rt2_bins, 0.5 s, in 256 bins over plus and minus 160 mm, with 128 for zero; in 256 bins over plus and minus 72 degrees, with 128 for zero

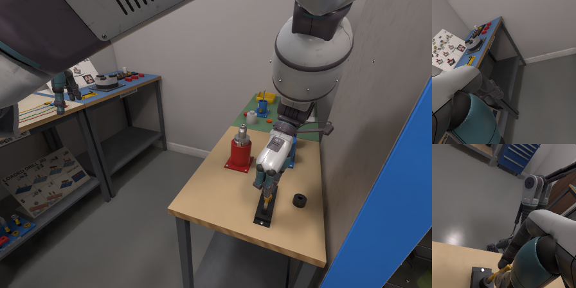R 208 -731 111, 0 0 -100, -57 82 0, 0, tips 21 43 153, 25 68 155, 9 53 89. L 590 -117 272, 0 0 -100, -100 0 0, 119, tips 21 13 152, 30 -130 154, 6 -130 154. Base. Camera -214 -481 538, 84 -18 -51, -20 -98 2

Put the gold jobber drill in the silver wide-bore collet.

0 130 128 150 128 128 128 255 128 128 128 128 128 128 128 128 123 128 128 128 128 128 128 0 128 128 128 128 128 128 128 128 128 128 128 128
